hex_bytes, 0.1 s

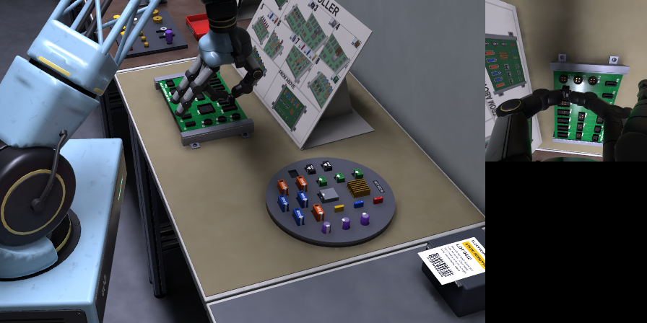R -30 841 1310, 7 100 1, -94 7 -32, 7, tips 0 -17 158, 30 125 156, 0 14 160, -30 120 161. Camera 919, 0 62 79, 100 0 0

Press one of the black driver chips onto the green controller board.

6D98537F28178077F3FFF800800800800800800800800800800800800
